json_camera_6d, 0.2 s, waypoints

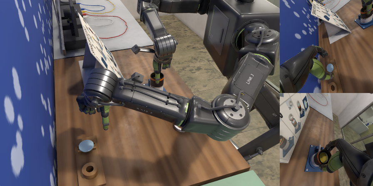R 75 -74 1002, 0 79 62, 5 -62 79, 52, tips 15 10 124, 23 77 125, 6 76 125, -10 43 56, -22 42 51. L -121 75 721, 1 78 62, 48 54 -69, 66, tips 15 -6 124, 24 -87 126, 7 -88 125, -10 -40 66, -21 -39 59. Base. Camera 658, 0 -78 -62
{"right": {"position": [0.075, -0.074, 1.002], "rotation": [-0.999, -0.030, 0.041, 0.051, -0.617, 0.786], "gripper": 0.052, "thumb": [0.015, 0.010, 0.124], "index": [0.023, 0.077, 0.125], "middle": [0.006, 0.076, 0.125], "ring": [-0.010, 0.043, 0.056], "little": [-0.022, 0.042, 0.051]}, "left": {"position": [-0.121, 0.075, 0.721], "rotation": [0.878, -0.302, 0.371, 0.478, 0.542, -0.691], "gripper": 0.066, "thumb": [0.015, -0.006, 0.124], "index": [0.024, -0.087, 0.126], "middle": [0.007, -0.088, 0.125], "ring": [-0.010, -0.040, 0.066], "little": [-0.021, -0.039, 0.059]}, "base": [0.000, 0.000, 0.000]}

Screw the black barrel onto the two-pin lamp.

{"right": {"position": [0.075, -0.072, 1.004], "rotation": [-0.978, -0.129, 0.167, 0.211, -0.605, 0.768], "gripper": 0.037, "thumb": [0.017, 0.032, 0.122], "index": [0.022, 0.069, 0.124], "middle": [0.006, 0.066, 0.123], "ring": [-0.010, 0.043, 0.056], "little": [-0.021, 0.042, 0.051]}, "left": {"position": [-0.121, 0.076, 0.721], "rotation": [0.878, -0.302, 0.371, 0.478, 0.541, -0.691], "gripper": 0.066, "thumb": [0.015, -0.007, 0.124], "index": [0.024, -0.087, 0.126], "middle": [0.007, -0.088, 0.125], "ring": [-0.010, -0.041, 0.066], "little": [-0.021, -0.039, 0.059]}, "base": [0.000, 0.000, 0.000]}
